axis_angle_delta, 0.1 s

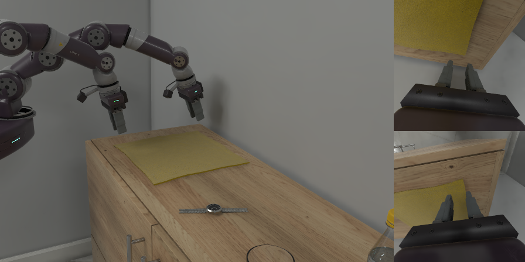R 412 250 919, 15 15 -98, -73 68 0, 32. L 609 468 922, 23 25 -94, -73 69 1, 32. Camera 1024 -936 1373, -27 91 -33, 96 29 3

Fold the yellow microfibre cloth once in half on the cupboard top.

right position: -0.1 0.0 -2.6
left position: 0.0 0.2 -2.6
